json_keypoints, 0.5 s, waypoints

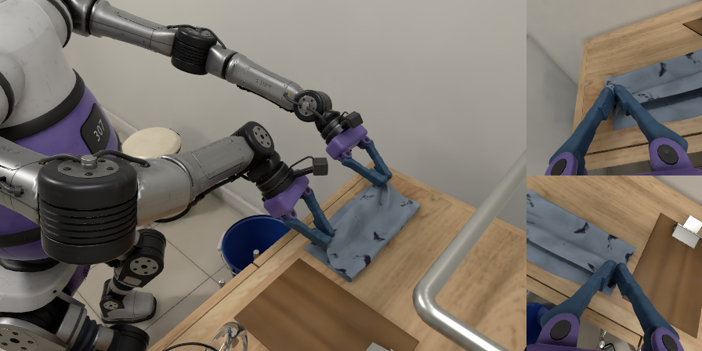R 616 -247 848, 61 -33 -72, -47 -88 0, 0. L 753 -99 850, 62 -66 -43, -73 -68 -1, 1. Camera 519 -758 1429, -1 76 -65, 100 -2 -4
{"right": {"points": [542.7, -207.4, 934.7, 620.9, -237.5, 848.2, 611.2, -255.6, 848.1]}, "left": {"points": [678.7, -20.2, 902.4, 745.2, -106.0, 850.2, 760.5, -91.7, 850.3]}}

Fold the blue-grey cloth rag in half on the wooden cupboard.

{"right": {"points": [536.4, -203.0, 915.9, 614.9, -232.4, 829.4, 605.5, -250.4, 829.4]}, "left": {"points": [681.2, -12.4, 891.8, 739.5, -99.1, 831.9, 755.0, -86.3, 831.9]}}
